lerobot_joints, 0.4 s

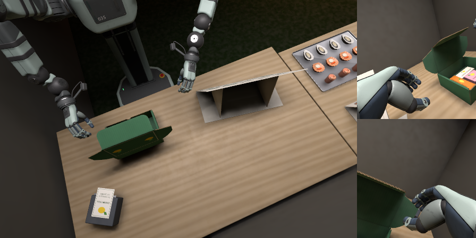R joints 137 15 -10 119 -30 46 -8, 580 -229 1023, 51 34 -79, 85 -28 44, 32, tips 12 17 104, 18 61 105, 4 62 105, -10 62 102. L joints 114 68 44 119 5 10 -51, 512 180 980, 14 -56 -82, -96 12 -25, 32, tips 12 -18 104, 18 -62 105, 3 -62 105, -11 -61 102. Torso joints 758. Base. Camera 942 61 1732, -36 7 -93, 35 93 -6
{"right_j1.pos": 136.5, "right_j2.pos": 14.9, "right_j3.pos": -9.7, "right_j4.pos": 118.8, "right_j5.pos": -30.2, "right_j6.pos": 45.7, "right_j7.pos": -7.7, "right_grip.pos": 40, "right_thumb_x.pos": 12.2, "right_thumb_y.pos": 16.8, "right_thumb_z.pos": 103.9, "right_index_x.pos": 17.5, "right_index_y.pos": 61.4, "right_index_z.pos": 104.9, "right_middle_x.pos": 3.6, "right_middle_y.pos": 61.8, "right_middle_z.pos": 105.3, "right_ring_x.pos": -10.1, "right_ring_y.pos": 62.5, "right_ring_z.pos": 102.1, "left_j1.pos": 113.9, "left_j2.pos": 67.7, "left_j3.pos": 44.3, "left_j4.pos": 119.1, "left_j5.pos": 5.2, "left_j6.pos": 10.5, "left_j7.pos": -51.2, "left_grip.pos": 39, "left_thumb_x.pos": 12.3, "left_thumb_y.pos": -17.6, "left_thumb_z.pos": 104.3, "left_index_x.pos": 17.7, "left_index_y.pos": -61.6, "left_index_z.pos": 105.1, "left_middle_x.pos": 3.0, "left_middle_y.pos": -61.7, "left_middle_z.pos": 104.9, "left_ring_x.pos": -10.7, "left_ring_y.pos": -61.4, "left_ring_z.pos": 101.9, "t1.pos": 758.2, "forward.pos": 0.0, "left.pos": 0.0, "turn_left.pos": 0.0}

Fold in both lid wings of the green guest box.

{"right_j1.pos": 132.7, "right_j2.pos": 23.8, "right_j3.pos": -13.1, "right_j4.pos": 107.9, "right_j5.pos": -38.4, "right_j6.pos": 28.3, "right_j7.pos": -3.6, "right_grip.pos": 40, "right_thumb_x.pos": 12.2, "right_thumb_y.pos": 16.8, "right_thumb_z.pos": 104.9, "right_index_x.pos": 17.5, "right_index_y.pos": 61.5, "right_index_z.pos": 104.9, "right_middle_x.pos": 3.6, "right_middle_y.pos": 61.8, "right_middle_z.pos": 105.8, "right_ring_x.pos": -10.1, "right_ring_y.pos": 62.3, "right_ring_z.pos": 102.0, "left_j1.pos": 108.3, "left_j2.pos": 59.3, "left_j3.pos": 47.7, "left_j4.pos": 113.9, "left_j5.pos": 0.9, "left_j6.pos": 16.4, "left_j7.pos": -34.5, "left_grip.pos": 39, "left_thumb_x.pos": 12.2, "left_thumb_y.pos": -17.7, "left_thumb_z.pos": 104.3, "left_index_x.pos": 17.7, "left_index_y.pos": -61.7, "left_index_z.pos": 105.1, "left_middle_x.pos": 3.1, "left_middle_y.pos": -61.8, "left_middle_z.pos": 104.9, "left_ring_x.pos": -10.7, "left_ring_y.pos": -61.4, "left_ring_z.pos": 101.9, "t1.pos": 758.2, "forward.pos": -0.1, "left.pos": 0.0, "turn_left.pos": 0.0}
